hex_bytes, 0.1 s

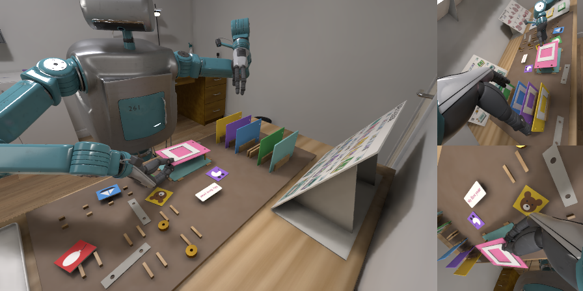R -135 361 489, 57 2 82, 4 100 -6, 0, tips 16 42 124, 22 54 124, 4 53 125. L 78 198 778, 0 100 0, -9 0 100, 96, tips 15 12 123, 21 -106 124, 4 -106 125. Base. Camera 1230, 2 52 86, 100 -4 0

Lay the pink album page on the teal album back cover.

7F681880081A8207FEFFF800800800800800800800800800800800800800800800000800800800800800800800800800800800800
